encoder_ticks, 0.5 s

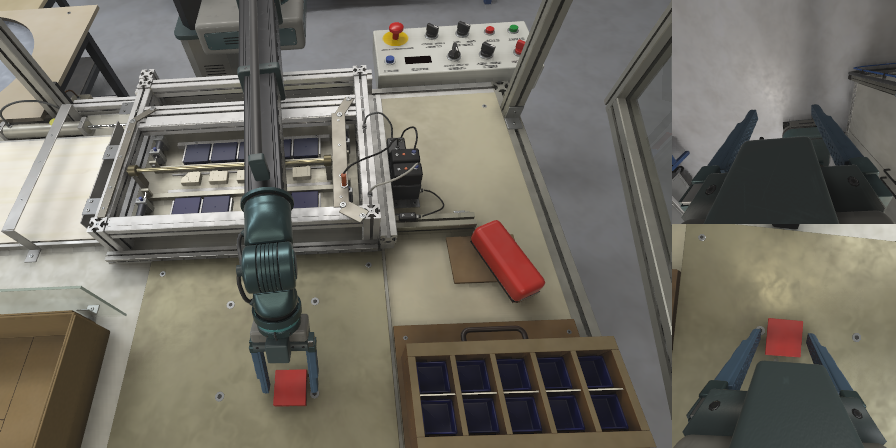R joints 84 232 236 -4 -62 8, 137 -1148 24, -1 -47 -88, -100 1 0, 68. L joints 0 203 139 0 -90 0, 793 169 -3, 0 0 -100, 0 -100 0, 80. Torso joints 658. Camera 246 -1256 704, -3 52 -86, 100 -2 -5
3006,232,236,2008,1343,2134,68,2048,203,139,2048,1025,2048,80,658

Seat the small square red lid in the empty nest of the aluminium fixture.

3006,233,236,2007,1343,2133,48,2048,203,139,2048,1025,2048,80,658
